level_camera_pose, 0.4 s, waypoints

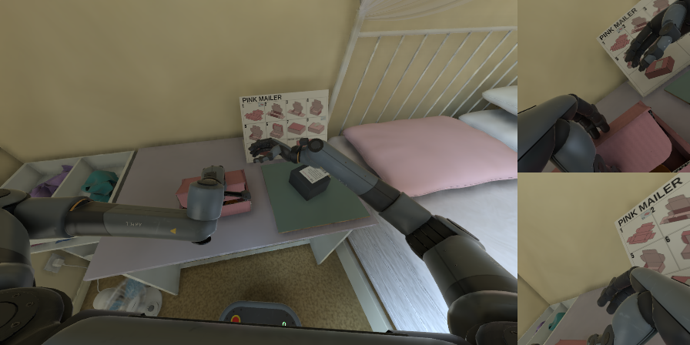R -14 432 479, -93 26 -27, -28 -1 96, 40, tips 17 19 124, 26 75 125, 6 75 125, -15 75 121. L -129 472 360, -5 96 26, 21 26 -94, 49, tips 17 -13 124, 26 -77 125, 6 -79 124, -15 -75 121. Base. Head 3 48. Camera 1365, 0 74 67, 100 0 0
R497608370407526473472499596040t500500500i500500500m500500500r500500500 L468618340495596526521526406049t500500500i500500500m500500500r500500500 B500500500 E500500

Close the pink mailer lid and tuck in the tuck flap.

R497608370407526473472501596039r500501500 L467619340494596529521529407034t500493499i500501500m500502499r500501500 E501500
